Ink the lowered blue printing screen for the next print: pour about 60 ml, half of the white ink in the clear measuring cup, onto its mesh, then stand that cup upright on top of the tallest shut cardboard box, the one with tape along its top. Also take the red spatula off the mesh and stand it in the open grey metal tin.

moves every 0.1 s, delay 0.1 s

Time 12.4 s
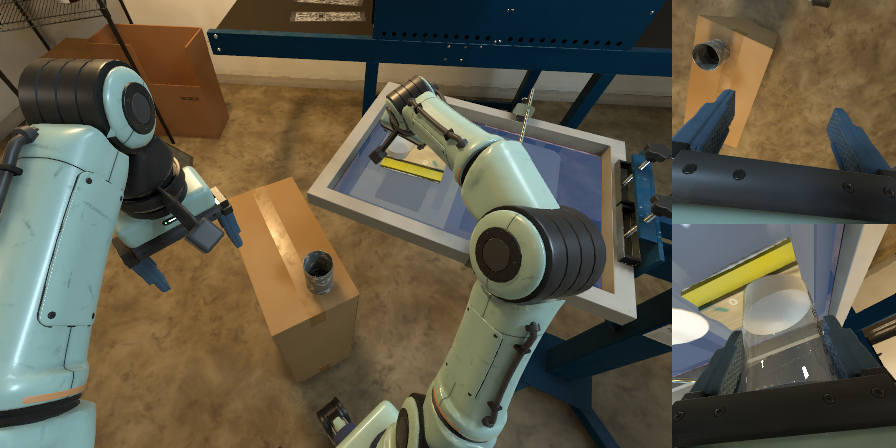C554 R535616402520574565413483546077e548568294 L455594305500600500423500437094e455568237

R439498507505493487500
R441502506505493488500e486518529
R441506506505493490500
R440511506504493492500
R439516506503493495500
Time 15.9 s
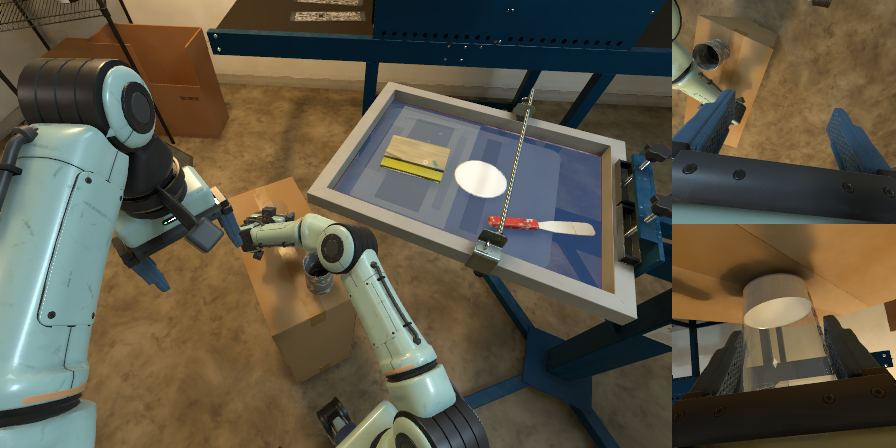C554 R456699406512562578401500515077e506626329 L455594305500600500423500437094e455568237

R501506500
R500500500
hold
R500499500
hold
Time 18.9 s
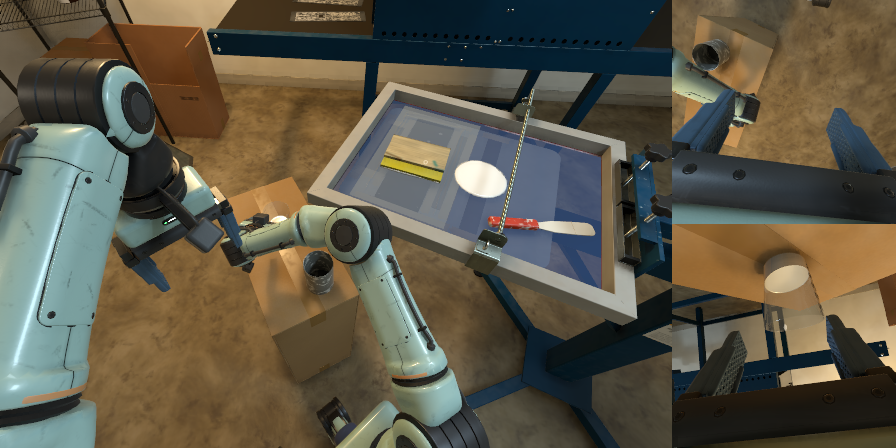C554 R458682386513563577402498518082e513604325 L455594305500600500423500437094e455568237

R541479466495510506500
R543477463495511506494
R546475463495512506500
R547473465494513506494
R549472467494513507500
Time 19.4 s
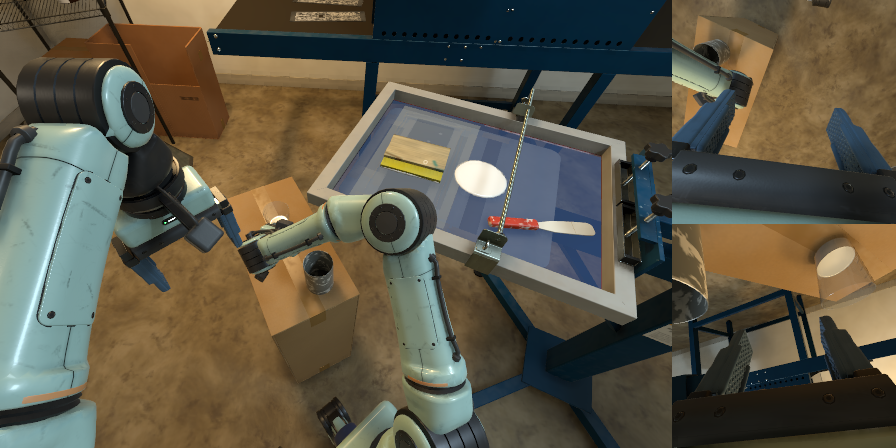C554 R477671370519569570406491534064e528586317 L455594305500600500423500437094e455568238

R548469468494513507494
R548467468494514507500
R546465470493514507500
R546464472493515508500
R547462474493515508500
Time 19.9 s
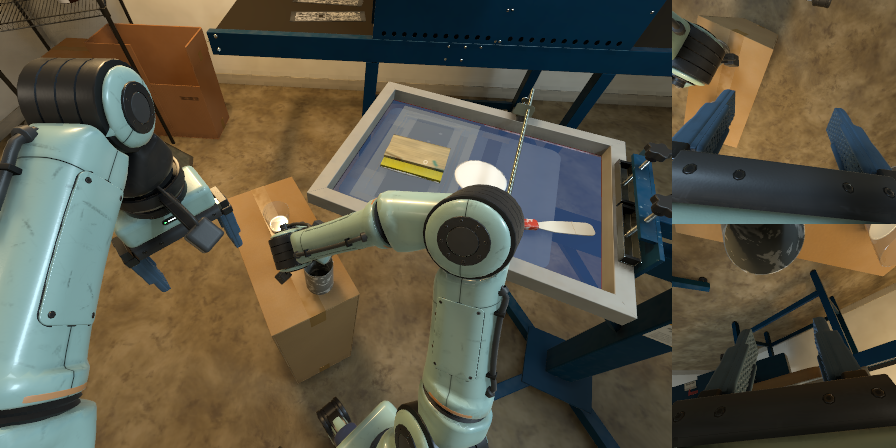C554 R499657356524578558417485554058e543567294 L455594305500600500423500437094e455568237

R548461476493516509500
R549461477492516509503
R548463479492516509500
R549462482492516509496
R549462486492517510500
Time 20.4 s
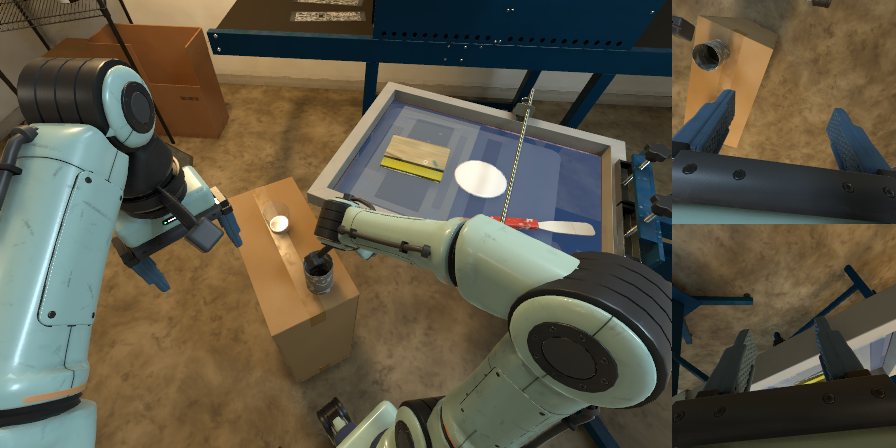C554 R521640345525587543435482574061e551559264 L455594305500600500423500437094e455568238

R549462490492518510500
R548464493492518510500
R549466496492518509500
R551468499492517509500
R553472503492517509500
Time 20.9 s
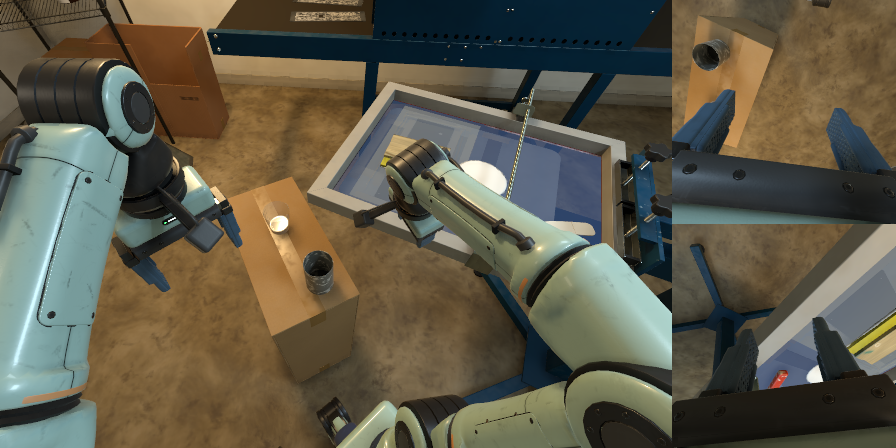C554 R544623341520595525461484591057e555559255 L455594305500600500423500437094e455568237

R554475506492517509500
R555480508493517509500
R555485510493516509500
R556492513494515508500
R557499516494513506500
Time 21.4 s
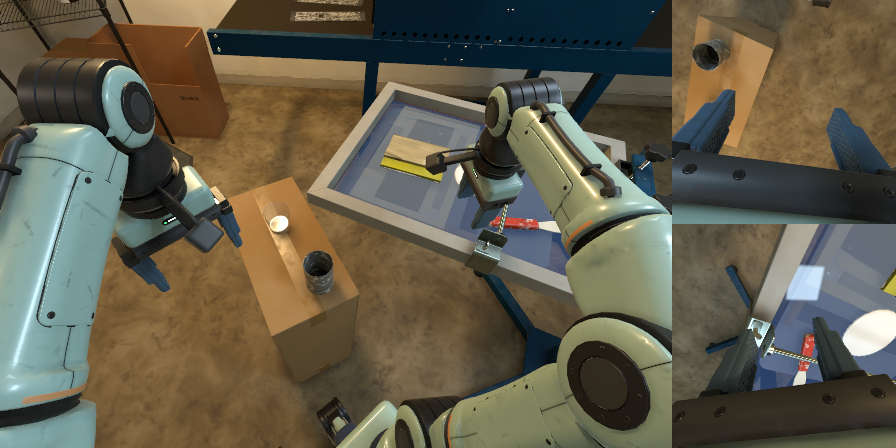C554 R569613344509599509488492599057e555560266 L455594305500600500423500437094e455568237

R556507519495511505500
R555514520496509504500
R554522520497508504500
R552528519498506503500
R547529517499504502500
